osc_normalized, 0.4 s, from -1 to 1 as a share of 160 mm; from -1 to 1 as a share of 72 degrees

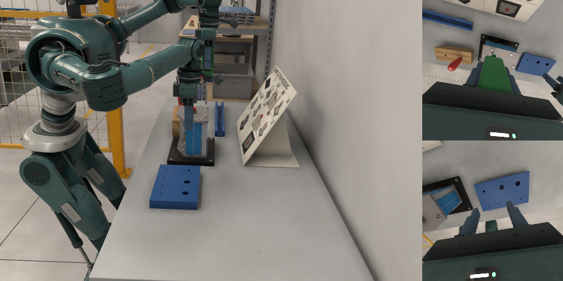R 410 -229 1002, 0 0 -100, 0 -100 0, 60. L 454 41 1117, 0 0 -100, 0 -100 0, 42. Base. Camera 474 -1288 1390, 0 92 -39, 100 1 4

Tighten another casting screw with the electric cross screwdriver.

[0.000, 0.000, 0.000, 0.000, 0.000, 0.000, -0.09, -0.002, 0.004, -0.063, 0.000, 0.000, 0.000, 0.42, 0.000, 0.000, 0.000]
